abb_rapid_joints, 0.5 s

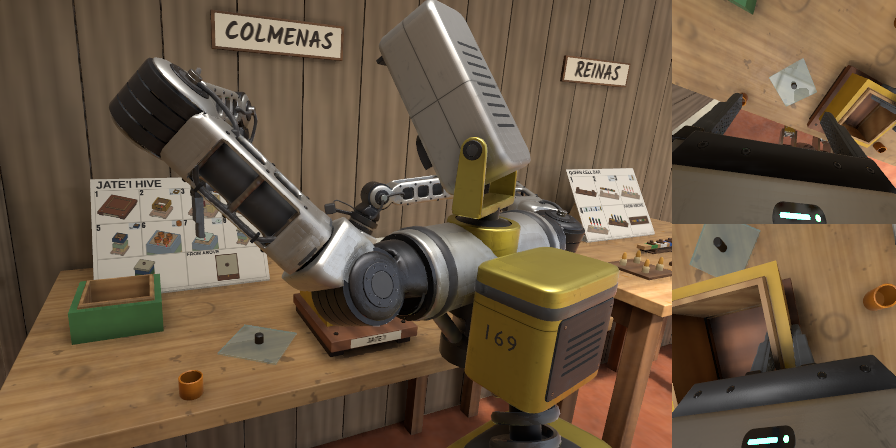R joints 103 35 -101 109 -77 56 -7, 424 -12 926, 9 46 -88, 98 -20 0, 22. L joints -25 138 42 101 -47 88 -142, 397 244 1080, 0 0 -100, 0 -100 0, 110. Torso joints 330. Base. Camera -330 532 1292, 79 -56 -25, -57 -82 4
T_ROB_R: MoveAbsJ [103.1,34.7,-100.5,108.8,-77.3,55.9,-6.8], vmax, fine, tool0;
T_ROB_R: g_MoveTo 21.9;
T_ROB_L: MoveAbsJ [-25.0,138.3,42.0,100.9,-47.0,87.7,-141.9], vmax, fine, tool0;
T_ROB_L: g_MoveTo 110.0;
Set_torso [330.4];
Set_base [0.0,0.0,0.0];

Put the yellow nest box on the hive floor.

T_ROB_R: MoveAbsJ [102.7,34.6,-100.4,108.3,-76.7,56.1,-7.4], vmax, fine, tool0;
T_ROB_R: g_MoveTo 0.0;
T_ROB_L: MoveAbsJ [-25.0,138.3,42.0,101.0,-47.0,87.7,-141.8], vmax, fine, tool0;
Set_base [-0.1,0.0,0.0];
